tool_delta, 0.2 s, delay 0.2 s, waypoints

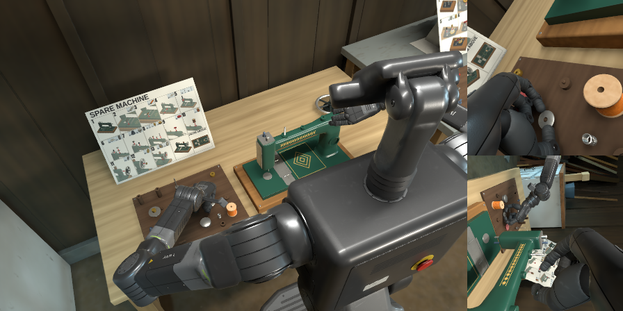R 259 755 792, -54 68 50, -78 -18 -60, 10, tips 15 29 124, 15 64 125, 6 43 75, -10 40 66, -22 39 59. L -167 1032 688, 1 100 3, -23 3 -97, 10, tips 18 -29 107, 18 -64 108, 6 -44 65, -10 -41 59, -21 -40 53. Base. Camera 1036, -6 75 66, 100 8 0

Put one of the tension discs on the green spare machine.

R500499501500501500501t500500500i499501501m500500500r500501499l500500499 L500498494500500500490t500497498i500505498m500499499r500500500l500500500 B500500500
